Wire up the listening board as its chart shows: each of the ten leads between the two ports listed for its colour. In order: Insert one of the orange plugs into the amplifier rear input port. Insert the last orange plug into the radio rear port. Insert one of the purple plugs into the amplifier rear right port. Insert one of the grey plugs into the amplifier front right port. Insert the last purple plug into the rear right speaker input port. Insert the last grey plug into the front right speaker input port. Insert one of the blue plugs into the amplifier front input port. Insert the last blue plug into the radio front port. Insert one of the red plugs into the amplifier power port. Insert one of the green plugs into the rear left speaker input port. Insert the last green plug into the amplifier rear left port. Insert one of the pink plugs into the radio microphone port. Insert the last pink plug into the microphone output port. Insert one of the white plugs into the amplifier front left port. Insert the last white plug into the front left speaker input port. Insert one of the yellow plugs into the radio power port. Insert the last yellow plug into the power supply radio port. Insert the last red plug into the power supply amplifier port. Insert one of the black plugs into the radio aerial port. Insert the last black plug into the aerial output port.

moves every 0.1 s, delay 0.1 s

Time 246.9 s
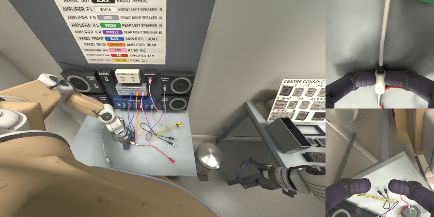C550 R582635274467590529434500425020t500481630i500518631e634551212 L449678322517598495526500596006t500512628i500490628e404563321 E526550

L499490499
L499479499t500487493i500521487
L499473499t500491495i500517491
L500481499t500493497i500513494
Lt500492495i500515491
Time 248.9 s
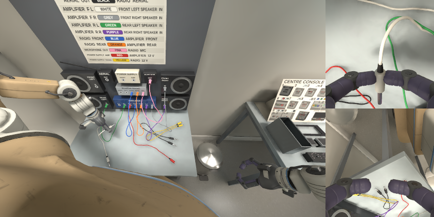C550 R582635274467590529434500425020t500481630i500518631e635551212 L419647333514599501423510563006t500512629i500489630e378543304 E526550

L497488524497465490500
L500491528498466488500
L504497538500469486500
L507505547502474485500
L507515546502483489500e519511524
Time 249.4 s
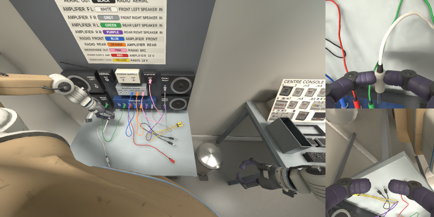C550 R582635274467590529434500425020t500481630i500518631e635551213 L419644351532594511405532506006t500512629i500489630e377542303 E526550

L505521537502493495500e525514529
L503518527
L502515515
L501508507
hold
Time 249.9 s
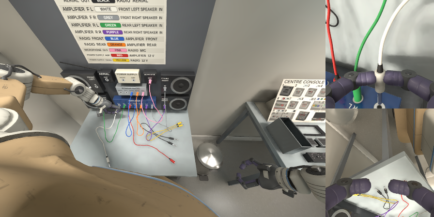C550 R582635273467590529434500425020t500481630i500518631e635551212 L421653367538591516408539496006t500512629i500489630e388549314 E526550

Lt500489494i500519488
Lt500492496i500514492
Lt500494497i500511494
hold
hold
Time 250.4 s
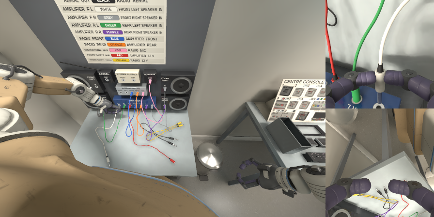C550 R582635274467590529434500425020t500481630i500518631e635551212 L421654367538591516408539497007t500512630i500489630e389549314 E526550

L501498498
hold
hold
hold
L500498504
L501498509499500500500
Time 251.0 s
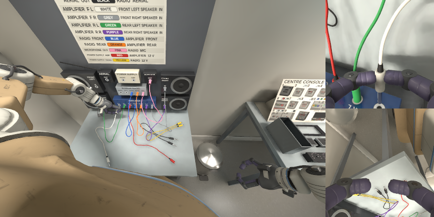C550 R582635274467590529434500425020t500481630i500518631e635551212 L421654367538591516408539497007t500512630i500489630e389549314 E526550

L501498510
L501498509
L500498510
L501498511
L500499511
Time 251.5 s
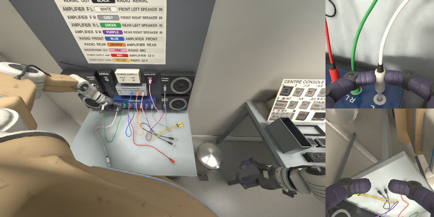C550 R582635274467590529434500425020t500481630i500518631e635551212 L422654373538591515408539496007t500512630i500489630e393551318 E526550

L501498511t500492495i500513492
L501498509t500491494i500515490
L500497510t500489493i500517489
L500497511t500488493i500519488
L501497511t500487492i500521486
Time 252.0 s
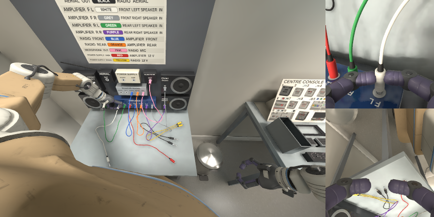C550 R582635274467590529434500425020t500481630i500518631e635551213 L422653378538591515408539496006t500512629i500489630e397553321 E526550

Lt500485491i500523484
L500497504
hold
hold
L500498502t500489493i500519488
L500498500t500496498i500507497
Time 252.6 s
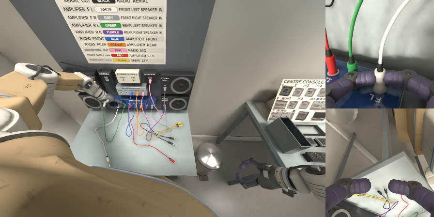C550 R582635274467590529434500425020t500481630i500518631e635551213 L422654379538591515408538496006t500512629i500489630e399554322 E526550

Lt500501500i500499500
L500497498t500503500i500497500
L498492490t500503500i500497500
L496487481500502500500t500500499i500500499
L497486475500512502500t500503500i500495500
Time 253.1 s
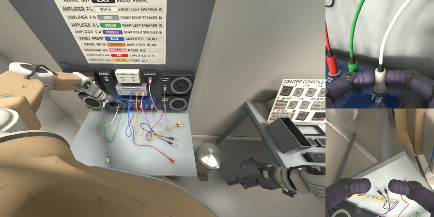C550 R582635274467590529434500425020t500481630i500518631e635551212 L421652377537591516408538496012t500515629i500487630e396552320 E526550

L502488475500524503500
L508489475501533504500t500503501
L511490476501536505500t500502501
L512491476502537506500
L514492476503538505500
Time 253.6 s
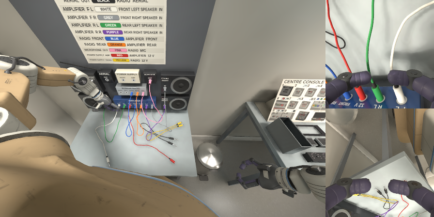C550 R582635274467590529434500425020t500481630i500518631e635551212 L423647364535594501413532538020t500518630i500482630e393545319 E526550

L514493476503537505500
L513493477503536504500e508496507
L513494477504537503500
L512495476505538503500
L511495475505537502500e503497503
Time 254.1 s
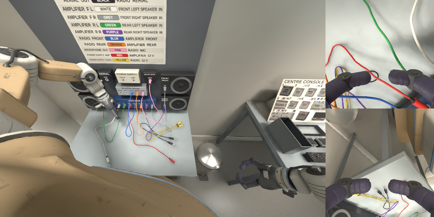C550 R582635273467590529434500425020t500481630i500518631e635551212 L430644351523597487458522588021t500519630i500482630e395541321 E526550

L511496475505536501500e501499500
L509497475505536500500
L508498474505537499500
L506500473505537499500
L503501472505536498500
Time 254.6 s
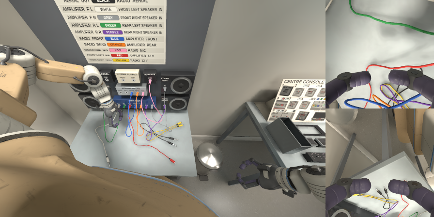C550 R582635274467590529434500425020t500481630i500518631e635551212 L435643338511598486526511596021t500519630i500482630e394540320 E526550

L500503469505537497500
L497505466504535496500
L491510459503528497500e483512484
L483515455501518498500
L474522454500510498500
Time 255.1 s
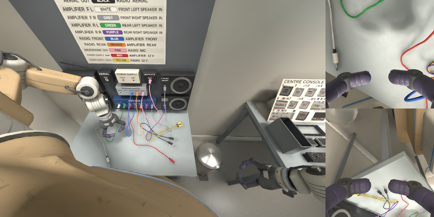C550 R582635274467590529434500425020t500481630i500518631e635551212 L434646320507599488579502561021t500519630i500482630e388542316 E526550

L470526459500503499500
L469529467
L471530475e490510485
L481524486
L489519492
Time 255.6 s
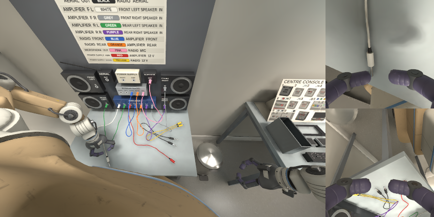C550 R582635274467590529434500425020t500481630i500518631e635551213 L419661301507599487584501554021t500519630i500482630e380547305 E526550

L497510497
hold
hold
hold
L503511496501501500500
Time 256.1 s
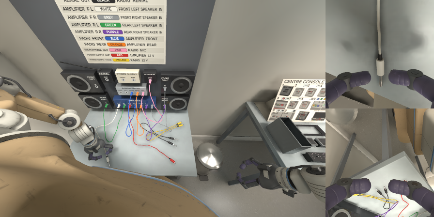C550 R582634274467590529434500425020t500481630i500518631e635551212 L416666299507599488584501554021t500519630i500482630e381550305 E526550

L505523492501502500500
L504524494
L502518498t500499500e508516502
L500512499501500499500t500497499i500504499e504511499
L499507498t500499500i500500501
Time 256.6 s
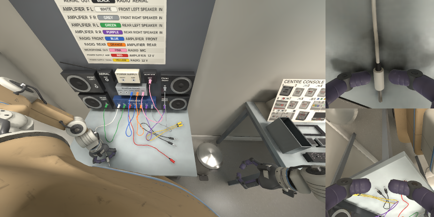C550 R582635274467590529434500425020t500481630i500518631e635551212 L418677297507599488585500553020t500518630i500482630e385558308 E526550

L500503499t500498499i500503499
Lt500493497i500510495
Lt500487494i500519490
Lt500486493i500520488
Li500517490
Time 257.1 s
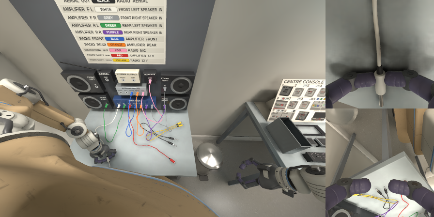C550 R582635274467590529434500425020t500481630i500518631e635551213 L418679297508599489585499553007t500512627i500489627e386559308 E526550

Lt500487494i500518490
Li500519490
L499497499i500519489
L499493499
L499484499i500518489
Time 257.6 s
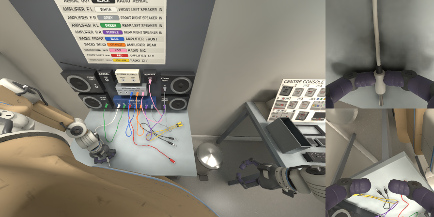C550 R582635274467590529434500425020t500481630i500518631e635551212 L418678297508599489585499553006t500511628i500489628e386559308 E526550

L500474499t500492496i500513493
L500476499t500496498i500508496
L500488499t500494496i500511494
Lt500494496i500510495
Lt500494497i500508496
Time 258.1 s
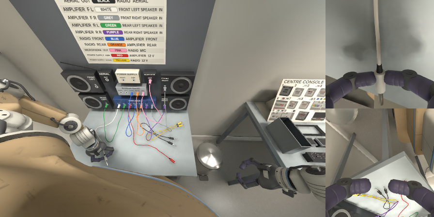C550 R582635274467590529434500425020t500481630i500518631e635551213 L418669297508599489585499553007t500512629i500489629e381553306 E526550

hold
L500498499
L500497500500499501500
L499494504498493503500
L499490509496486504500
